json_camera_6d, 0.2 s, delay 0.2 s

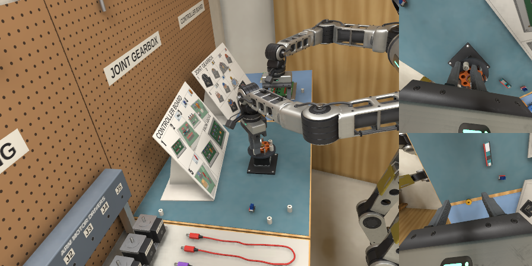R 321 -127 1288, 17 85 51, -94 -1 34, 73. L 194 53 1102, 18 85 50, -26 -45 85, 24. Base. Camera 728, -18 -85 -50
{"right": {"position": [0.321, -0.127, 1.288], "rotation": [-0.296, 0.535, -0.792, -0.939, -0.011, 0.343], "gripper": 0.073}, "left": {"position": [0.194, 0.053, 1.102], "rotation": [-0.949, 0.282, -0.142, -0.262, -0.452, 0.853], "gripper": 0.024}, "base": [0.000, 0.000, 0.000]}

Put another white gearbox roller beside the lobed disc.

{"right": {"position": [0.321, -0.127, 1.288], "rotation": [-0.296, 0.535, -0.791, -0.939, -0.013, 0.342], "gripper": 0.073}, "left": {"position": [0.205, 0.055, 1.032], "rotation": [-0.949, 0.280, -0.143, -0.263, -0.454, 0.851], "gripper": 0.024}, "base": [0.000, 0.000, 0.000]}
